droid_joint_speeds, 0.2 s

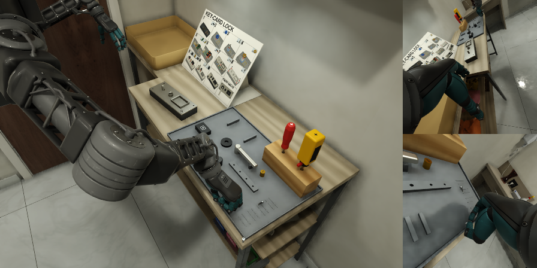R joints 67 78 -111 106 31 -70 113, 388 -530 17, -15 -9 -98, 50 -87 0, 0, tips 17 35 107, 19 55 109, 7 43 74, -10 41 66. L joints -17 44 24 114 81 -88 -59, 375 396 153, 0 0 -100, -42 91 0, 96, tips 15 12 123, 21 -106 124, 4 -106 125, -13 -107 122. Torso joints 419. Base. Camera 93 -871 783, 37 60 -71, 85 -53 -1

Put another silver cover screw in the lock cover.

[0.00, 0.00, 0.00, 0.00, 0.00, 0.00, 0.00, 1.00, 0.004, 0.000, -0.008, 0.002, 0.006, -0.005, 0.000, 0.000, -0.016, 0.000, 0.000, -0.013, 0.00, 0.00, -0.01, 0.00, 0.00, 0.00, 0.00, 0.00, 0.000, 0.000, 0.000, 0.000, 0.000, 0.000, 0.000, 0.000, 0.000, 0.000, 0.000, 0.000, 0.000, 0.000, 0.000, 0.00]
